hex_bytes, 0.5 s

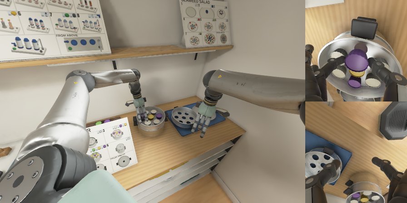R 284 448 409, 0 100 0, -56 0 -83, 65, tips 0 -42 145, 23 102 129, 0 40 147, -23 102 129. L -79 534 571, 18 97 -17, -21 21 95, 43, tips 0 32 145, 23 -87 140, 0 -28 146, -23 -87 141. Base. Head 36 35. Camera 687, 0 58 81, 100 0 0

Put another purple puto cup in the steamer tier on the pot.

8008027FD8008008007B280080080080080080080080080080080080081D8258AE8127F3805C7D800800800800800800800800800800800800800800800800800
